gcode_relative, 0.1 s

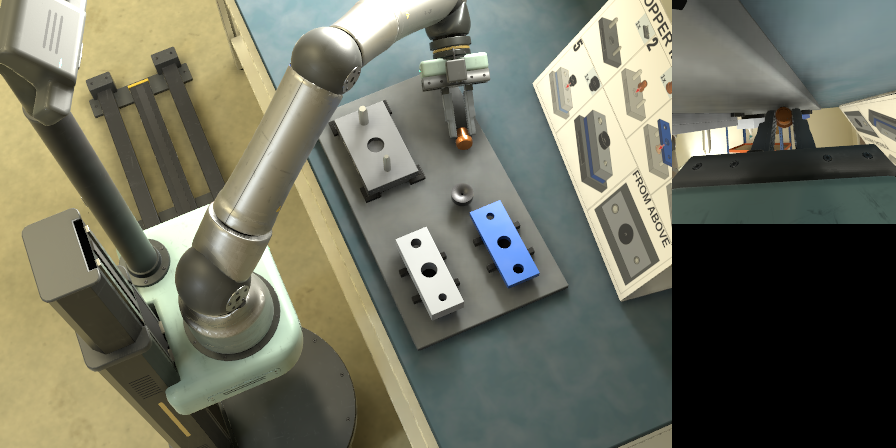R 515 108 29, -24 -85 -47, 96 -27 0, 20. Camera 103 -689 1561, 9 43 -90, 92 -38 -9

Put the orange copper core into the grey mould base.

G91 G1 X-0.3 Y-0.2 Z4.7 A0.0 B0.0 C0.0 S9.1
